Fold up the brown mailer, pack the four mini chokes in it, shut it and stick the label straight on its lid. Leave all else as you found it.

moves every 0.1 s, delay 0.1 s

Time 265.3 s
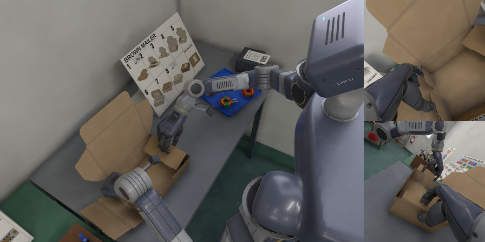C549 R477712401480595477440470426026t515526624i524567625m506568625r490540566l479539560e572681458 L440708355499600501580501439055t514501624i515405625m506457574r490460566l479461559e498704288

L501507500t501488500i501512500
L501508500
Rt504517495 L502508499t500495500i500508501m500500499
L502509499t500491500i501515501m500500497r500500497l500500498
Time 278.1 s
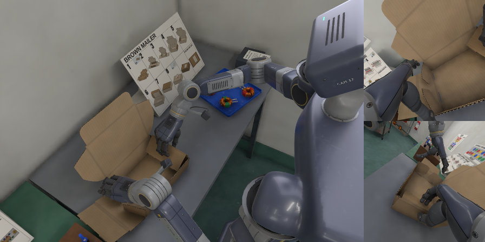C549 R476714400490599490436486425027t514526624i524567625m506568625r490540566l479539560e564674460 L446711351490599505585511449096t516536606i521370607m504370608r488370604l469375584e515712290

Rm500488498 L501513501
Rt502514497 L500511500
L500510500
hold
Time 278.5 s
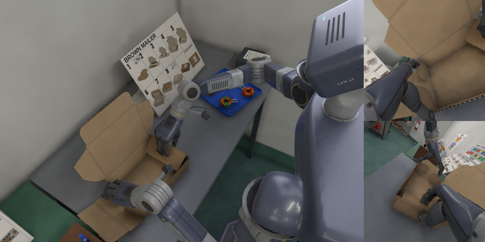C549 R476714400490599490435486425027t515527624i523567625m506569626r490540566l479539560e564674460 L446715351490599505585511449096t515537606i521370607m504369608r488370604l469375584e519713292

L499506501
Rt501513496
Ri501500500m500487497
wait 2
R501508502m499487497 L497501503t499500501
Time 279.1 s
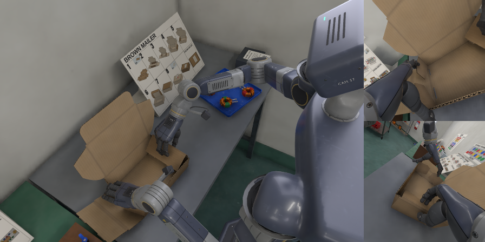C549 R476714401490599490435486425027t516526624i524567625m507568625r490540566l479539560e564674460 L446717351491599505585511449096t515537606i521370607m504369608r488370604l469375584e520713292

R502507502 L495501504
R502506502 L494501505
Rm499486497 L495500504t500499500
Rt499513497i499500500 L498501502498500498500
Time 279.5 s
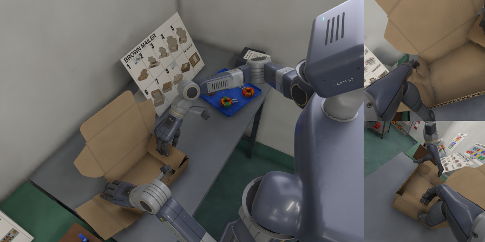C549 R476714401491599490435487425027t516526624i524568625m506568626r490540566l479539560e564674460 L444717352491599505585511449096t514537607i522370607m503369608r488370604l469375584e517712291

R502506501 L500503501496500495500
Rm500487496 L500504500495500494500m501500500e478492496
Rt499514497 L499504500495500494500t501500500i499500499
L499503500497500496500
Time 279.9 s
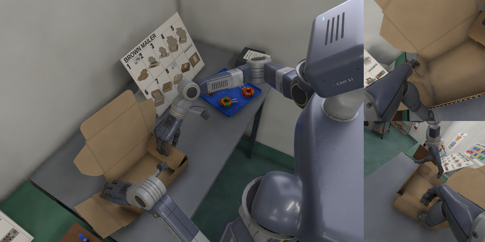C549 R476714401491599490435487425027t516526624i523568625m506567626r490540566l479539560e564674461 L444719352498600499586501448096t514536606i522370607m504369608r488369604l469375584e509710290

L500501501i498500499m501501500
hold
Rt498514497m500487495
Lt501499500i498500500
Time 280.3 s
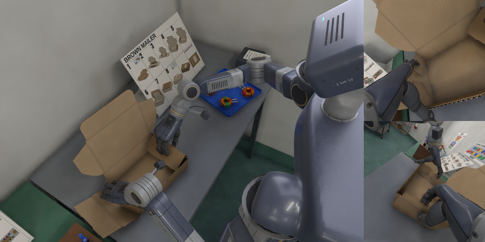C549 R476714401491599490435487425026t516526625i523568625m506568626r490540566l479539560e564674461 L444719352500600498585499448096t515537605i522370607m504369608r488370604l469375584e508709290

hold
L500500500499500500500
L500498501497500497500
Ri501499500 L499496502495499495500
Rt497513496 L499495504495498495500i498500500m502501501
L500495505496496495500t501499501
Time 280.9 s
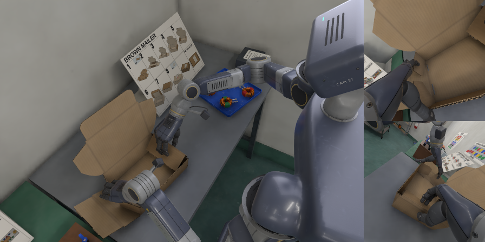C549 R476714401491599491435487425026t516526625i524568626m506568625r490540566l479539560e564674461 L444718353505600493586492449096t515536606i521371607m503370608r488370604l469375584e501706290

L500496505496494496500t500500501
L500497506496494496500t500501500i498498499
L501497507497494496500
Ri499499500 L501497506497494497500i498497498
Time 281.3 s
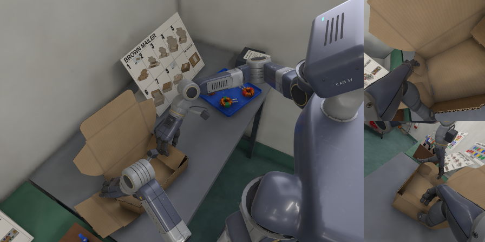C549 R476714401491599491435487425026t516526624i524567626m506568625r490540566l479539560e564674461 L444716355513599489589484457096t516536607i521372608m503370608r488369604l469375584e494703294

Rt497514497 L501498504498496498500m503500500
Li498496497
Rt496514497i500499499 Lm503500500
Rm500486495 Li498495497
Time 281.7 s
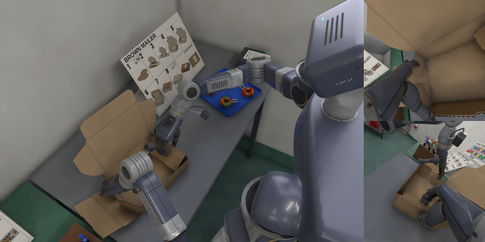C549 R476714401491599490435487425026t515526625i524567625m506568625r490540566l479539560e564674461 L444715356516598488590480462096t516536606i521372608m503370608r488370604l469375584e493701295

Lm503500500
Li498495496
Li498495496
L500500502500498500500
R502504501 L501499503500495500500
Rt496514496i500500501 L501499504500494500500i498494496m504501501
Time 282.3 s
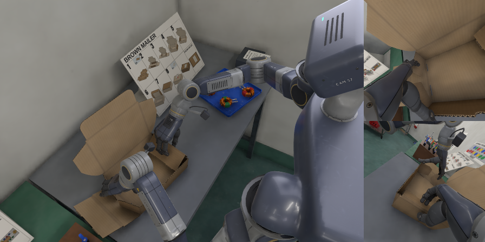C549 R476714401491599491434487426026t515526625i524567625m506568625r490540566l479539560e564673461 L445715357517598488591480464096t516536606i521371608m503369608r488369604l469375584e492701296

R502503500 L502499504500495501500m504502501
Rt496513496 L503500502500497501500i497494495
L503501499m503503501
L504502497
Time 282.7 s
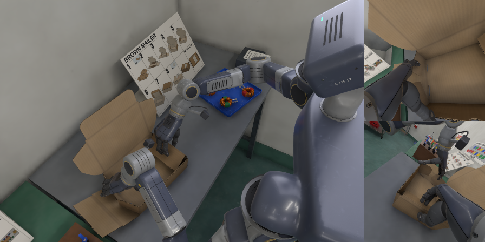C549 R476714401492599491434488426026t515526624i524567626m506568625r490540566l479539560e564673461 L445715358517598489593481470096t516536606i522370608m504368607r488369604l469375584e493702297

L504502497m503504502
L504503497i496496496m503505503
L504503497i495497497m503506504
Ri500499499
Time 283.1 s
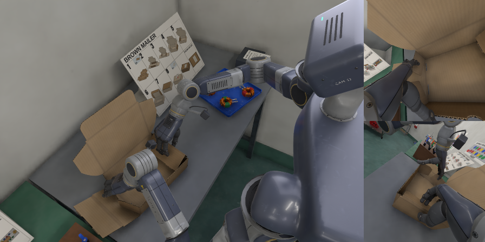C549 R476714401492599491435487425026t514527624i524567626m506567625r490540566l479539560e564673461 L447716357516598490593481469096t516536606i523369606m505367606r488370604l469375584e494703296

Rt498512497 Lm502507504
Li494498498
Lm502507503
Li494498498m502507503
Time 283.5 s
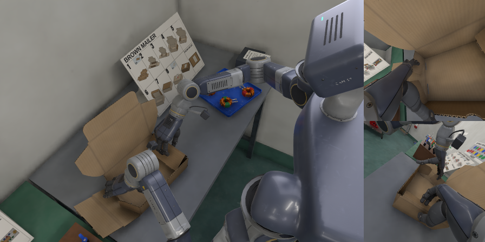C549 R476714401492599491435488425025t514527624i524567625m506567625r490540566l479539560e564673461 L447716357516598490593481469096t516536606i522369606m504368607r488369604l469375584e495703296

Li494498498
Rt499512497 Lm503507504
L501501498i493499499
Rt499511497 L502502498
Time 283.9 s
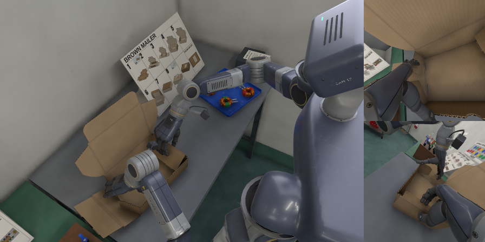C549 R476714401492599491435488425025t514527624i524567625m507567625r490540566l479539560e564673461 L447716357516598490593481469096t516536606i522370606m504369608r488369604l469375584e495703296

Ri500500501
Rt500511497 L502502499499499499500
Rm500488495
Rt500511498m500488496 Li493498498
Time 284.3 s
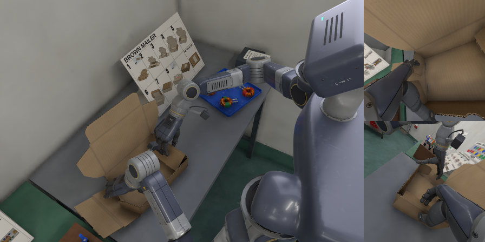C549 R476714401492599491435488425025t514527624i524567626m507567625r490540566l479539560e564673461 L448717357516598489593481469096t516536606i522370607m504370609r488369604l469375584e495703296

Ri500500499 Lm503505502
Rm499488496
Lt496498503
Lt493491508i494499498
Rt500510498 Lt494485511
Lt494480511
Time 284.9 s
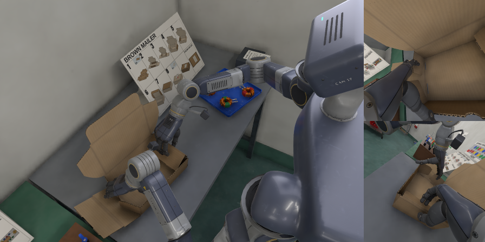C549 R476714401492599491435488425025t514527624i524567625m507567625r490540566l479539560e564673461 L448717357516598489593481469096t511532611i522370607m504370609r488370604l469375584e495703296

Lt494482508
Lt495478508
Rt501510497 L500501498t496477508
Rt501509498m499489496 Lt498477508
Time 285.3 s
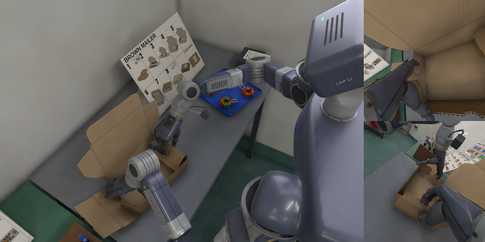C549 R476714401492599491435488425025t514527624i524567625m507567625r490540566l479539560e564673461 L448717357517598489593480469096t503520617i522370606m504370609r488370604l469375584e495703296

Lt498477507
Lt497477506
Rt502509498 Lt496476505
Rt502508498
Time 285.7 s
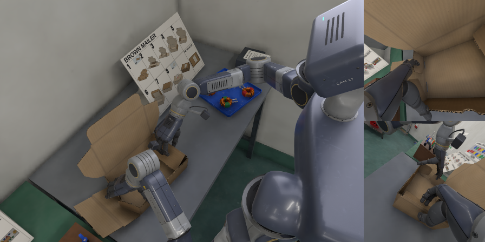C549 R476714401492599491435488425025t514527624i524567625m506567625r490540566l479539560e564673461 L449717357518598488593479469096t497513619i522370606m504370608r488370604l469375584e495703296

hold
hold
R501502500
R501500500t502507499
R501499500m500490497
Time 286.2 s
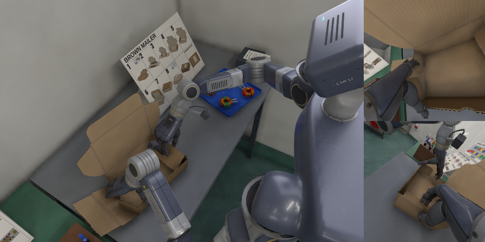C549 R476714401492599491435488425025t515527624i524567625m506567625r490540566l479539560e564673461 L449717357518598488593479469096t493508619i522370606m504370608r488370604l469375584e495703296

R501498500
hold
hold
Rt501506498m500492497
hold
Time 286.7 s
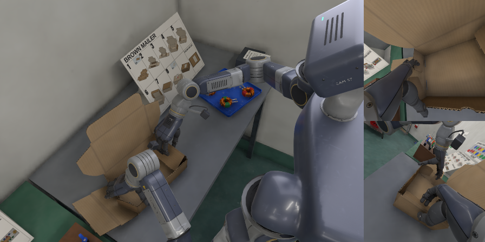C549 R476714401492599491435488425024t516528624i524567625m506566625r490540566l479539560e564673461 L448717357518598488593479469096t493506620i522370606m504370608r488370604l469375584e495703296

Rm500493497
Rt501505499
Rt500501500i500503501m500496498
Ri500503500m500497498
Rt500500499m500498498
R500499499t500500499i500501500m500500499
Rt500500499m500501500
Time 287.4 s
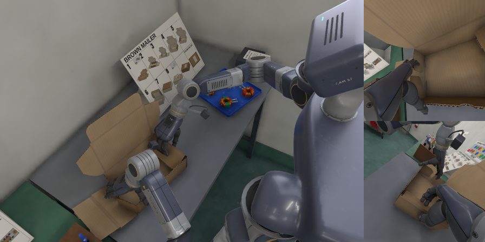C549 R476714401493599491434488425027t515525624i524570625m506565623r490540566l479539560e564673461 L448717357517598488593480469096t494501622i522370607m504370608r488370604l469375584e495703296

R500500499m500502501
Rt500500501m500503501
Rm500504502
R500500499m500504502
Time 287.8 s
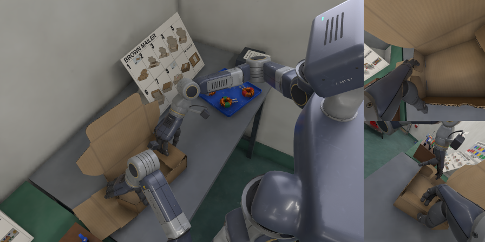C549 R476713401492599491434488425030t515524624i524570626m506567624r490540566l479539560e564673461 L448717357517598488593480469096t494500622i522370606m504370608r488370604l469375584e495703296

R500499500
Rm499502501
Rt500500499
hold
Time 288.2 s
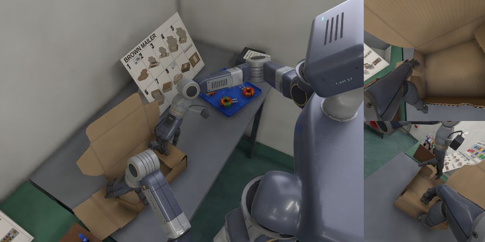C549 R476713401493599491435488425032t515524625i524570626m506571626r490540566l479539560e564673461 L448717357517598488593480469096t494500622i522370606m504370608r488370604l469375584e495703296

hold
hold
R500501499500503500500t500499500i500499500m501499500
R500502498500506500500t500507499i499496499m501496499r500500499l500500499
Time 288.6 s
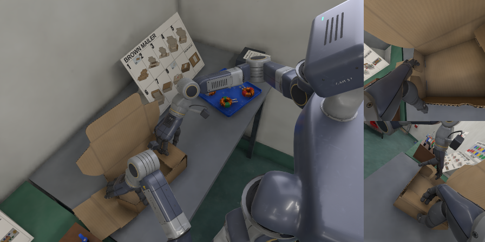C549 R476713401492599491434488426033t515523624i524570626m506571626r490540566l479539560e564673461 L448717357517598488593480469096t494500622i522370606m504370608r488370604l469375584e495703296

R500502498500506500500r500500498l500500498
R500503498500506500500r500500497l501500497
R500504499500504500500t501507499i500497500m499495499r500500497
R500506499t502507499m499494498l500501498e500499500
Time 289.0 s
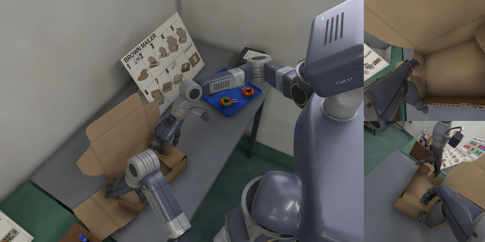C549 R476714401491599492428488432028t514526624i523567625m507570625r490540564l479539557e565674461 L448717357517598488593480469096t494500622i522370606m504370608r488370604l469375584e495703296

R500507500t502508498i500496499r500501498l500501498
R501506500t502509498i500496499m500494498r500501498
Rt501509498i500495499r500501498l500501498
Rt501509498m500495499r499501498
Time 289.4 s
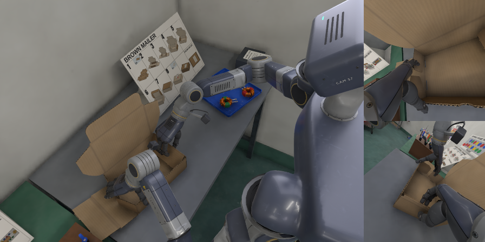C549 R476716401492599492427488432020t515530623i523564624m506566624r490541561l479540555e566674461 L448717357517598488593480469096t494500622i522370606m504370608r488370604l469375584e495703296

Rt501509498i499495499m500495499r499501497l500501498
Rl500501498
Rt500505500i500498500m500498500r500501497l500501498
Rt500504500m500499500l500500498
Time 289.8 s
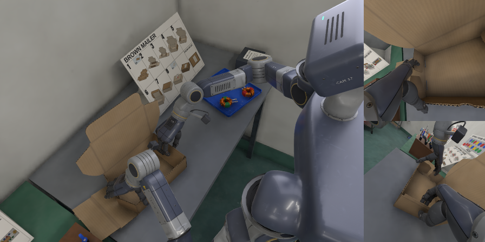C549 R476716401492599492427488432016t515531623i523562624m506563624r490542558l478542553e566674461 L448717357517598488593480469096t494500622i522370606m504370608r488370604l469375584e495703296

R500502499501500499500t500501500i500501500m500501500
R501506501502500498500t500499500i500501500m500501500l501499500
R501510502503500497500i500502500m500502500r500499502l501499502
R499512501504500496500t500498500r500499503l501499503
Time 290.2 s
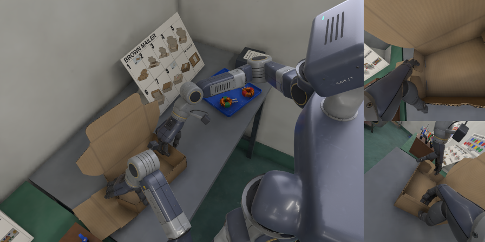C549 R476718402493600494427491432019t515531623i523564625m506565624r490543557l478541552e565673461 L448717357517598488593480469096t494500622i522370606m504370608r488370604l469375584e495703296

R498510501504500495500t500496501i500503501m500502501r500498506l500498505
Rr500499507l500499504
R500500500499500501500i500503501r500499508 L500500500500500500500
Ri500501500r500499508l501500502
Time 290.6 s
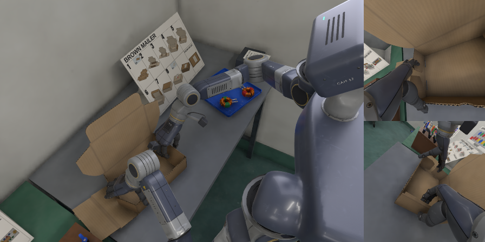C549 R476719402497600498427496432026t515527624i524568626m506568625r490541559l478539556e562672461 L448717357517598488593480469096t494499622i522370606m504370608r488370604l469375584e495703296

Rr500500506 Lt501493502
R501502500i500499500r500500507l500500502 Lt500493501
Ri500499500m500498500r500500507l500500502
R501504500r500500508
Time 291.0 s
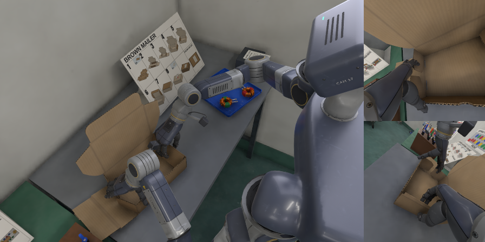C549 R476718402495600497427494432028t515526624i524569626m506569626r490540564l478539558e563672461 L448717357518598488593480468096t493499622i522370606m504370608r488370604l469375584e495703296

R503507500500499497500m500497499r499501508
R504510500500499496500i500498499
R504511500500499496500
Rm500497499
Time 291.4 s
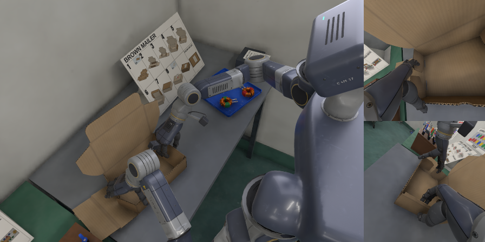C549 R476718402496600497427495432027t515526624i524568626m506569626r490539565l478539559e562672461 L448717357517598488593480468096t493499622i522370606m504370608r488370604l469375584e495703296

Rr500502508
Rm500497499
Rt500504500i500499500m500498499r500502505
Rt500505500i500501500m500499499r500501503
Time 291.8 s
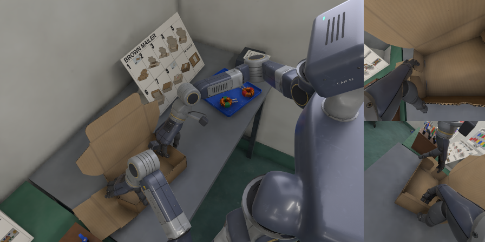C549 R476718402496600498427496432027t515526624i524568625m507568626r490539564l478539559e562672461 L448717357517598488593480468096t493499622i522370606m504370608r488370604l469375584e495703296

R503510500499500498500t500505500m500499500r500500502
Rt500504500r500500503
Rt500500499m499500500
R504508500498500498500t501515495i499493498m499493497r500500502l501500499
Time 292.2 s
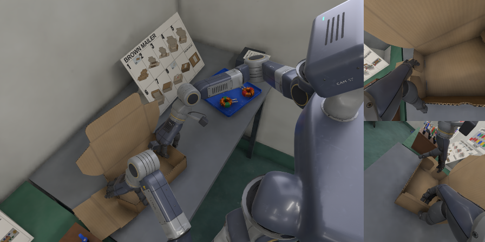C549 R476719402496600498427496432023t515531625i524569625m507569626r490541563l478539559e562672461 L448717357517598488593480468096t493499622i522370606m504370608r488370604l469375584e495703296

R504508500498500499500t503529488i498485496m499485494r500500499l501500497
Rt505539480i497480493m499480491r500501498
Ri498484495m500484493r500501498
Rt506538480r500500498l501500498
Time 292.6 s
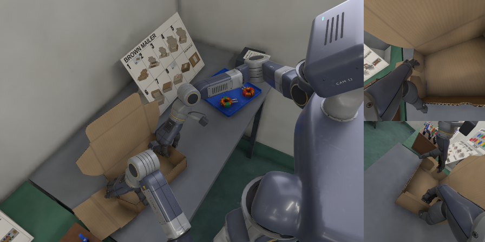C549 R476719402496600498428496431012t514534623i522561624m505562623r490544560l479539557e563672461 L448717357517598488593480468096t493499622i522370606m504370608r488370604l469375584e495703296

R503507500498501500500t506537481r500500499l501501498
R504506501494501504500t506536481r500499499l500500498
R505505501490500508500r500499499l500500498
R506505502488500511500i498486494m499486494l500500498
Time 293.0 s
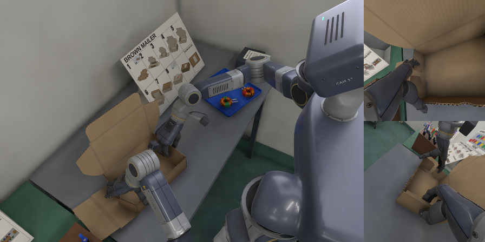C549 R477719402492599493428490431011t515536623i523562624m507562623r489545559l479540555e568676460 L448717357517598488593480468096t493499622i522370606m504370608r488370604l469375584e495703296

R506505502487501511500
R506504502487501511500e530528485
R505504503488501511500l500501498
R505503503488501511500
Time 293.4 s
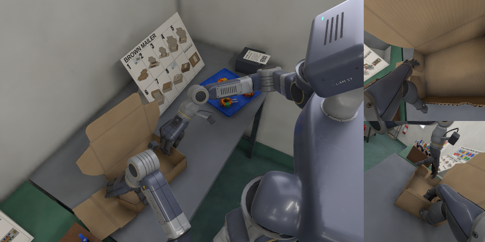C549 R477719403476594477432467434011t514537622i522562624m507563624r489546559l479540553e580687455 L448717357517598488593480468096t493499622i522370606m504370608r488370604l469375584e495703296

R505502503487501511500t506533482i499485494m498484492r500499499
R504501503487501512500
R503499503489500510500t506531484i499483494m498483491l500501499
R501498501497500501500
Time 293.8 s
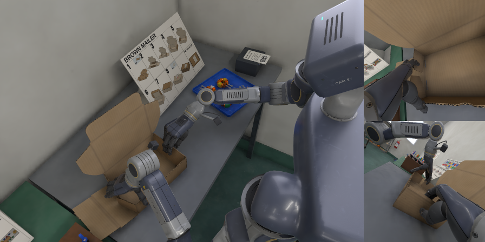C549 R478719403461584463439446442010t514540621i523564625m506565626r489545559l479540551e588698445 L448717357517598488593480468096t493499621i522370606m504370608r488370604l469375584e495703296

R500497499506501492500t506527486i498480492m499480489r500499499e490480522
R499497498510500487500
R499498497511500486500t505525487i497480492m499479489r500499499
R499499496511500486500r500499498
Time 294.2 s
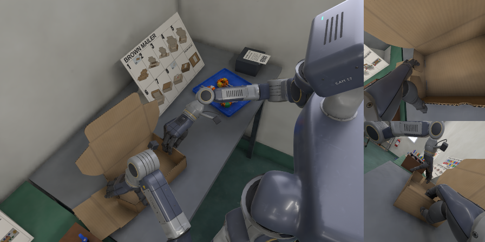C549 R478719404471591472433460437006t515543621i524563625m506564625r489544557l478541550e581687455 L448717357517598488593480468096t492499621i521370606m504370608r488370604l469375584e495703296

R499499495511499486500
R499500495512499485500e466465516
R499500495512499485500e463465512
R499501495512499485500t505526486i497481492m501480489
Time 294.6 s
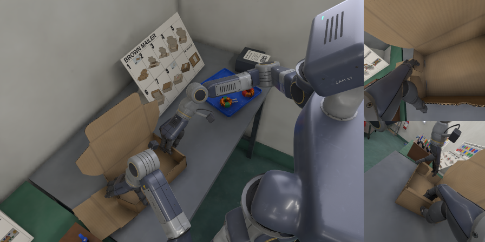C549 R478718404489599490428485433003t515544621i524561624m505562625r490542553l478541550e568673462 L448717357517598488593480469096t492499621i521370607m504370608r488370604l469375584e495703296

R499501496511499485500
R500501497507499490500
R501501498503500496500t504530484i496483493m494483491
hold
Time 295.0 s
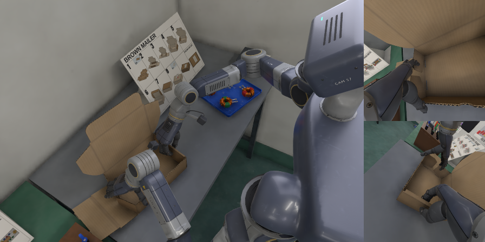C549 R478718403504600503427505432003t516541622i525559624m510560623r490543555l478541550e559666462 L448717357517598488593480468096t493499621i522370607m504370608r488370604l469375584e495703296

hold
hold
Rt507531483m502484492
Rt506529485i498485494m502485493
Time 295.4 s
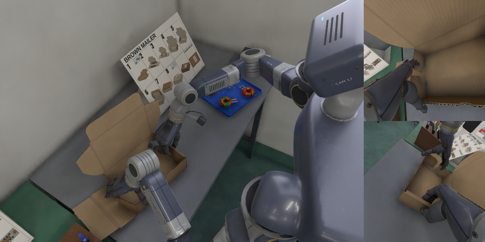C549 R478718403505600503427506432003t514541622i523559624m503560623r490543555l478541550e558666462 L448717357517598488593480468096t493499621i522370606m504370608r488370604l469375584e495703296

R500503501t506526487i498486495m501486494
R501505500t504524488i498487495m499487494
R500507500t504523489i498488495
R500510500t504522490m500488495
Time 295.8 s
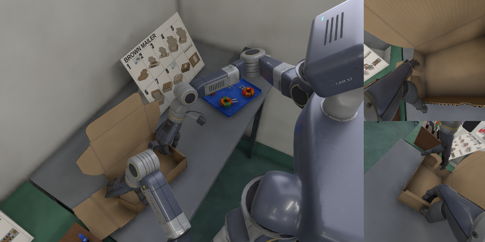C549 R478718403504600503427505432003t515541622i523559624m506560623r490543555l478541550e558666462 L448717357517598488593480468096t492499621i522370606m504370608r488370604l469375584e495703296

R500512499t504521491i498489496
R501513499t503523489i498491497m499490496
R501513500
Rm499492497
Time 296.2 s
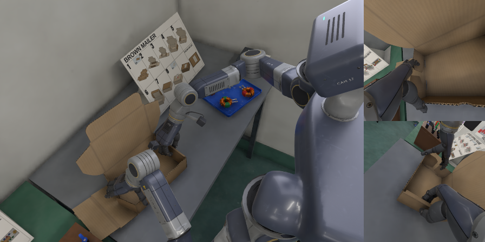C549 R477719403504600503427505432003t515539623i523557623m506558622r490543555l478541550e558667461 L448717357517598488593480468096t492498622i522370606m504370608r488370604l469375584e495703296

Rt504524489
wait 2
R503509501496500503500t505532483i498488495m499488495
R504506501491500508500t505534481i498487494m499487494
R504504501489501511500t506535481i498486494e531523498
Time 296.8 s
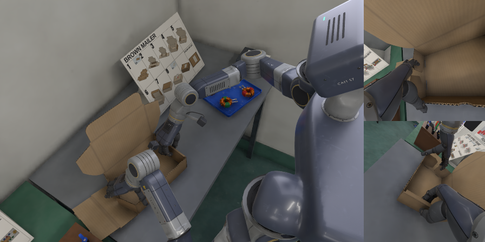C549 R478719403500600499427499431003t515539623i522557623m506558622r489544556l478541550e563671462 L448717357517598488593480468096t493499622i522370606m504370608r488370604l469375584e495703296

R504502501490501511500t506535480
R504500501493501507500
R503499500497501501500m499485492
R501499499502502495500
